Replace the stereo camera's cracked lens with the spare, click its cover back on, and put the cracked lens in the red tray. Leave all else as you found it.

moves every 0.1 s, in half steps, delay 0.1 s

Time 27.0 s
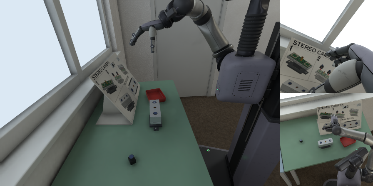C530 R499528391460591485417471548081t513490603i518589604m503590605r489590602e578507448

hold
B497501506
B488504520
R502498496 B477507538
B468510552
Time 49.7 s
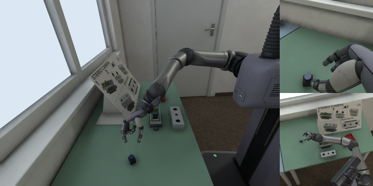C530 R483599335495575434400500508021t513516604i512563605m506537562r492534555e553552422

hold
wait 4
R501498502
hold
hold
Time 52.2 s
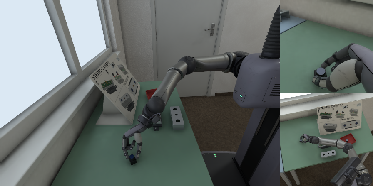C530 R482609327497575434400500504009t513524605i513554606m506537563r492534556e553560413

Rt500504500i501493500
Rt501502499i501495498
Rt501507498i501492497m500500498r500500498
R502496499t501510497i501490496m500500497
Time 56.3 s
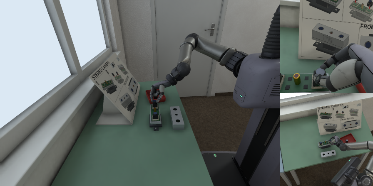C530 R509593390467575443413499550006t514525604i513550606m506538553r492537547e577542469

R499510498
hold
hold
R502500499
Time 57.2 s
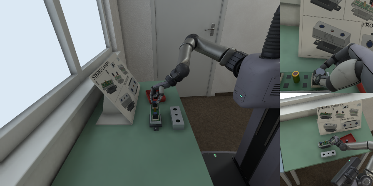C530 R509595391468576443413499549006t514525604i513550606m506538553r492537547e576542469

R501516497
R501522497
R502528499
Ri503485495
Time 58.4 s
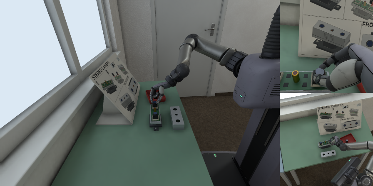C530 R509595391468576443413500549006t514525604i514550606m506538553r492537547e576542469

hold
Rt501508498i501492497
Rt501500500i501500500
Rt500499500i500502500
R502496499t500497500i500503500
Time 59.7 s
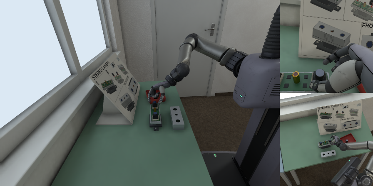C530 R509594391468576443413499549026t513513605i513565606m505537560r492535553e577542469

hold
hold
R501486497500496500500
R501464497502492499500
R514456496502484499500
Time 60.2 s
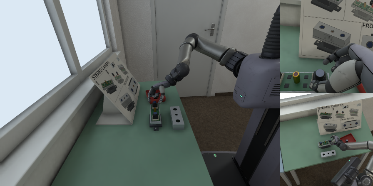C530 R509593391469576443412499548026t513513605i513566606m505537562r492534555e577542469

R539468491504474499500
R568490486506466498500e535502532
R584506482506462498500
R590514481505462497500
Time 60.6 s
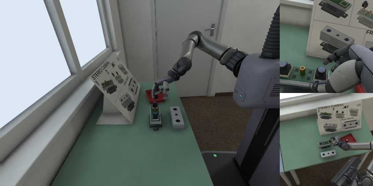C530 R519589389480578441405499531026t513513605i513566606m505537562r492534555e583540473

R586518481505464497500
R573516483505470497500
R558514486503476498500
R538508489502484499500
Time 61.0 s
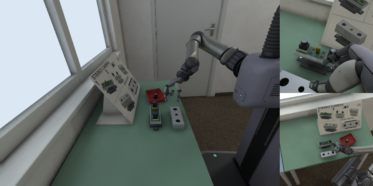C530 R532592386493580440401500512026t513513605i513566606m505537562r492534555e588541477

hold
R507500496502496499500
R501500497
hold
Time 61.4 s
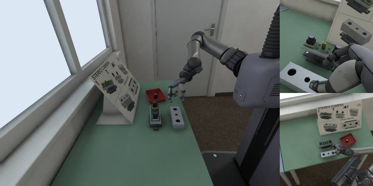C530 R535593385495580440400500508026t513513605i513566606m505537562r492534555e589541477

hold
Rt500499500i500501500m500500501
Rt499494501i500507501m500500511r500499504
Rt499486501i502515500m499511529r499501522
Rt500480499i504519499m498537540r498523543
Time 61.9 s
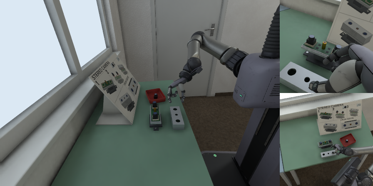C530 R535593386495580441400500508035t512507606i513573607m505537573r492533561e589541477

Rt500482498i504517498m499549533r497545542
Rm500538516r499554525
Rm500521502r500534507
Rm500510499r500516499
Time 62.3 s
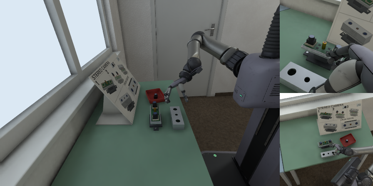C530 R535593386495580441400500508081t512491604i517587605m504582606r489579604e589541477

Rr500507499
hold
hold
R499520481t500509502i500492501m500492500r500491500
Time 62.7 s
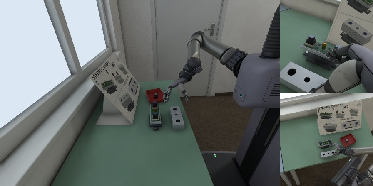C530 R535593386495580441400500508081t512490603i517587605m503589605r489589602e589541477

R498544465i500489501m500488500r500489500
R498562453t500508501m500488500r500489500
R497568456t500504500m500495500r500497499
R499562469499498503500t500502500i500501499m500497500r500497500e454544478
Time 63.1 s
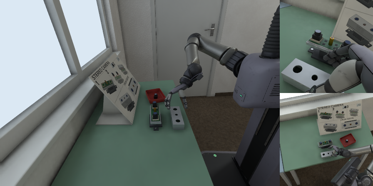C530 R534600380496580441400500508066t512498605i517576606m503578605r490578603e582542474

R501554480t500503500i500500499e468544488
R502534492t500501500i500501500m500499500
R501516494500500500500t500506501i500498500m500498500
Rt500499500i501500500m500499500
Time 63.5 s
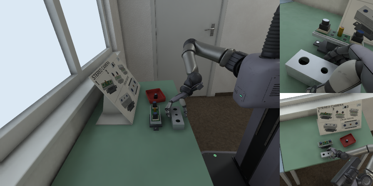C530 R534609377495580440400499507063t512501605i517577606m503576605r490576602e576549471

Rt500504500i500496500m500498500
R500498500t500508500i500494500m500497500
Rt500501499i500496500m500497500r500496500
Rt500501499i500496500m500495500
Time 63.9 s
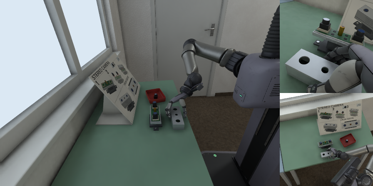C530 R534609377495580440400500507054t512507605i517572606m503574605r490576602e575549471

Rt500500499i500496500m500495500r500496500
Rt500504500m500495500r500496500
Rt500505500i500496500m500495500r500495500
Rt500505500i500495500m500495500
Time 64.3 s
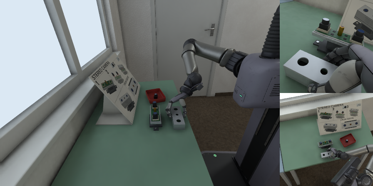C530 R534609377496580440400500507047t512508605i517568606m503568606r490570602e576549471

Rt501500500i500495500m500497500r500495500
Rt500504500i500498500m500499500r500493500
Rt501511499i500496499m500498499
Rt501519498i500493499m500496499r500497499
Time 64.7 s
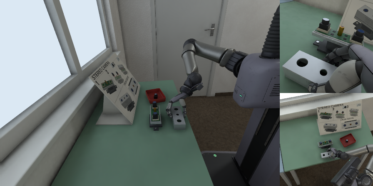C530 R534609377495580440400500507046t513508605i518566606m503566606r490565603e576549471

R501496497t501520498i500492499r500497499
R501478497t500520497i500490499m500494499
R501452497
R502420499i500489498
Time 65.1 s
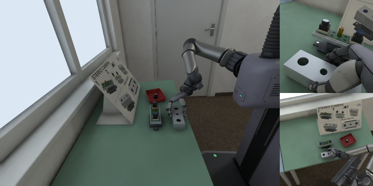C530 R534607377496580440400500507043t513510605i518566606m503566605r489565602e576549471

R499398498500498500500e537438505
R487388499
R466392499500498500500
R431422500500498500500
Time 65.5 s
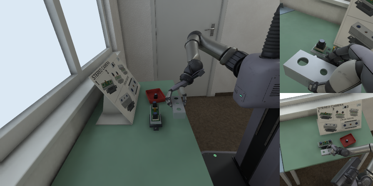C530 R533590377496580440400500506043t513510605i518565605m503566605r489565602e581539471

R401456499
R385488500500498500500
R390508501498498501500
R422530502e462524479
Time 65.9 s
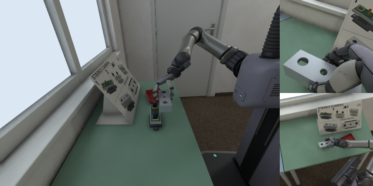C530 R516583377497580440400500505043t513510605i518565605m503566605r489565602e580533467

R460546500e470532491
R486554500501500502500
R497550499t499519497i500490499
R502534499
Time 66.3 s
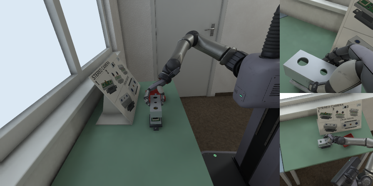C530 R509590378497580440400499504043t513510605i518565605m503566605r489565602e574537464

hold
hold
R502500499
hold
R499500498
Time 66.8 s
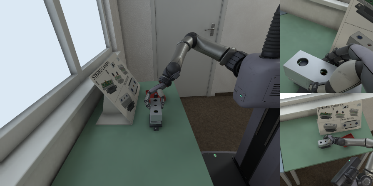C530 R509594378497580440400499504043t513510605i518565606m503566605r489565602e573540464

R496504498500498500500
R494508499
R494512499497498499500
R497512499
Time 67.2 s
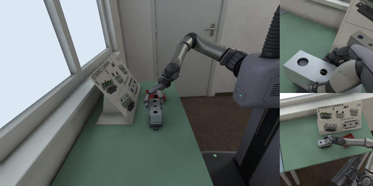C530 R508595378497580440400499503043t513510605i518565606m503566605r489565602e573540464

hold
R502504499
hold
hold
hold
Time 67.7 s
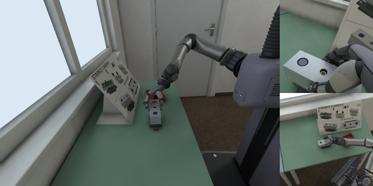C530 R508596378497579439400499503043t513510605i518565606m503566605r489565602e572541464

R501508497t500530493i499484497m500491498r501496499
R501518497t502542485i499477493m501487496r501494499
R501526497i499476493
R501530497502500499500t503543484i499475493m500486496
R501530497t504543484
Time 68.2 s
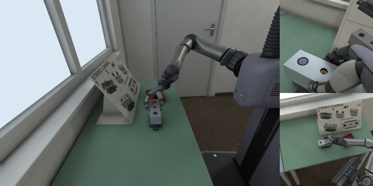C530 R508597378497579439400498503042t514511604i518565605m504565605r490565602e572542464

hold
R501518497
R501508497
R499500496
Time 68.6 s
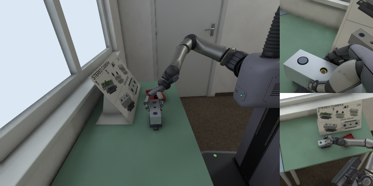C530 R508597378497579439400498503042t515511605i517565605m504565605r490565602e572542464

R501492497
R501492497
hold
hold
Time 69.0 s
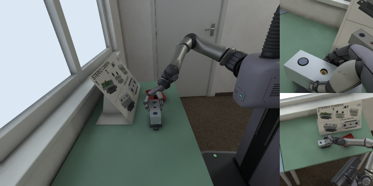C530 R508596378498579439400499503042t513511605i517565605m503565605r490565602e572541464

hold
Rt502523496i500487498m500493499r500497500
Rt501500500i501500500m500499500r501500500
Rt500499500i500502500m500501500r500502500
Rt500498500i500503500m500503500r500503500
Rt501498500i499504500m500504500r500504500
Rt501493499i500507500m500508500r500508500
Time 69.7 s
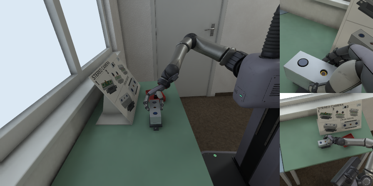C530 R508596378498579439400499503047t512508605i517567605m503567606r490567602e572540464

Rt501487499i500514500m501515500r500515500
Rt500482499i501519499m501519500r500519500
hold
Rt500493499r500508499
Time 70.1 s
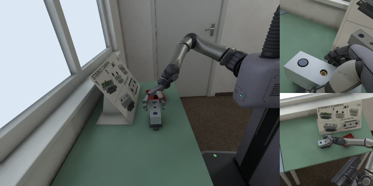C530 R508596378498579439400499503080t513493604i517585605m503585606r490585603e573540464

hold
hold
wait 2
R501486497
R501462497
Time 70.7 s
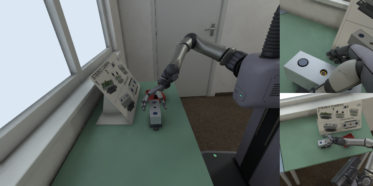C530 R508596378498579439400500503081t513489603i517589604m504589606r490590602e573540464

R507434503498500501500e523470506
R521414513497500499500e538466518
R540406524e554470534
R558410536497502499500
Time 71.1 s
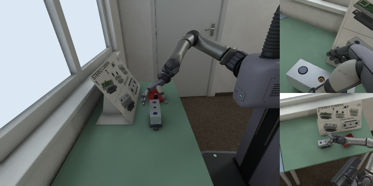C530 R509587378497579439400499503081t513489603i517589604m504589606r490590602e576536465

R568420541497502499500
R570430540
R561442534497500499500
R547456527
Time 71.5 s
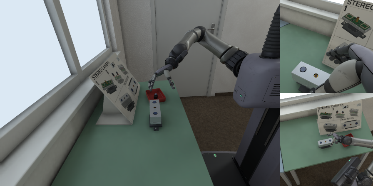C530 R519572385497578437400500505081t513489603i517589604m504589606r490590602e588533473

R531470518
hold
hold
hold
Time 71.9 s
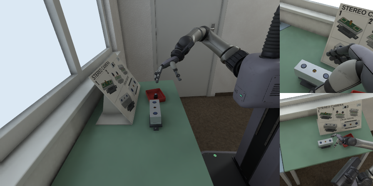C530 R526566389497577436400500505081t513489603i517589604m504589606r490590602e595534477

hold
hold
hold
hold
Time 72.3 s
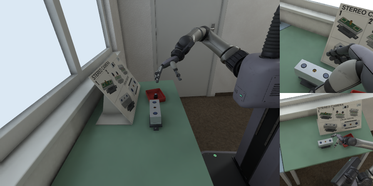C530 R526566389497577437400500505081t513489603i517589604m504589606r490590602e595534477

hold
hold
hold
hold
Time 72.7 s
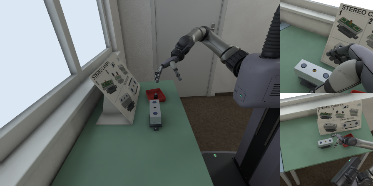C530 R526566389497577437400500505081t513489603i517589604m504589606r490590602e595534477

done
